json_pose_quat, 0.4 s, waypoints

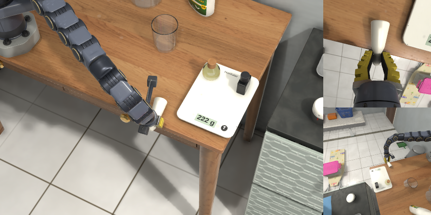R 451 318 22, -33 24 -91, 59 81 0, 15. Camera 1203 147 1288, -52 14 -84, 30 95 -3
{"arm": {"position": [0.451, 0.318, 0.022], "rotation": [0.200, -0.302, -0.930, -0.065], "gripper": 0.015}}

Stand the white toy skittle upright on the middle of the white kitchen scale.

{"arm": {"position": [0.444, 0.329, 0.056], "rotation": [0.202, -0.302, -0.929, -0.068], "gripper": 0.007}}
